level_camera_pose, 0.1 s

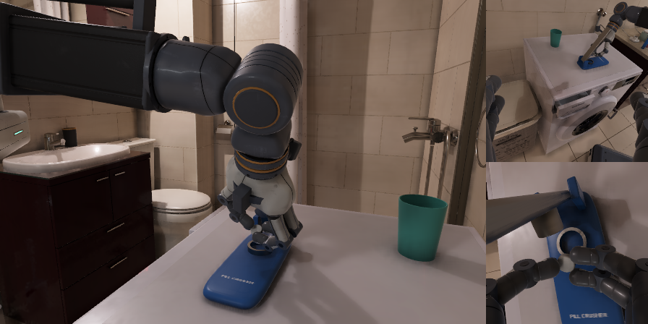R 21 200 438, 0 84 55, 81 32 -50, 8, tips 0 -15 130, 12 11 130, -12 9 130. L -137 -46 943, 53 39 -75, -78 -12 -61, 126, tips 0 75 145, 12 -74 147, -12 -74 147. Camera 1106, 0 21 98, 100 0 0
R505550359500584555581532450008t500500500i500500500m500500500 L466489486553539425422488439126t500500500i500500500m500500500

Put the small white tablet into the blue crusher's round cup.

R506551361501584555581532450005t500501500i500497499m500499499
